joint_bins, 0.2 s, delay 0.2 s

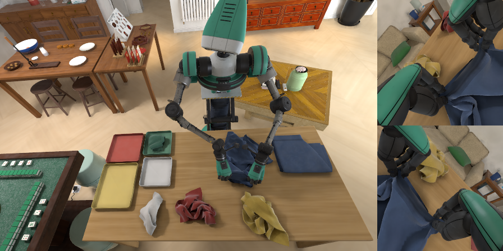R joints 67 24 -82 78 35 -54 53, 599 -23 52, 4 1 -100, 97 24 4, 0, tips 17 39 123, 21 54 127, 3 48 126, -13 47 122, -27 49 109. L joints 50 28 -51 74 46 -52 5, 619 114 46, 3 -2 -100, -88 47 -4, 0, tips 16 -37 124, 22 -50 126, 4 -48 126, -13 -47 122, -27 -49 109. Torso joints 286. Base. Camera 1022 -144 1108, -61 -8 -79, -1 100 -9

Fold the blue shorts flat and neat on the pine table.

128 126 128 124 132 128 125 0 128 128 128 128 128 128 128 128 128 128 128 128 128 128 128 130 125 126 122 129 122 127 0 128 128 128 128 128 128 128 128 128 128 128 128 128 128 128 128 128 128 128
